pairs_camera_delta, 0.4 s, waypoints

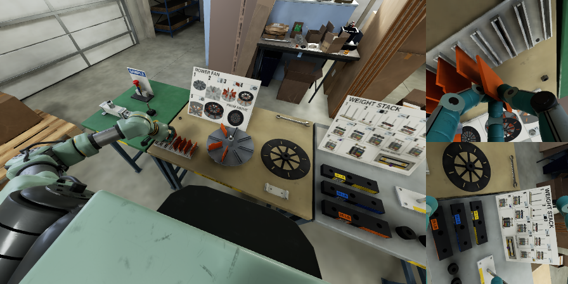R 548 33 267, -4 -8 100, 85 -53 -1, 142, tips 0 -82 147, 71 41 147, -71 41 147. L -227 -35 760, 21 13 97, -92 -32 24, 0, tips 0 8 146, 5 -6 145, -6 -6 145. Base. Head 19 52. Camera 677, 0 -61 -79

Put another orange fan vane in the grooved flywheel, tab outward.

R: position x=+0 y=+0 z=+0 rotation rx=+0.0 ry=-0.2 rz=-0.4 index index_x=+0 index_y=+0 index_z=+0 middle middle_x=+0 middle_y=+0 middle_z=+0 | L: position x=+70 y=-50 z=-49 rotation rx=+0.1 ry=+0.1 rz=+0.4 grip=+21 thumb thumb_x=+0 thumb_y=-23 thumb_z=-15 index index_x=-24 index_y=+17 index_z=-21 middle middle_x=+22 middle_y=+16 middle_z=-19 | base forward=+0 left=+0 turn_left=+0.0
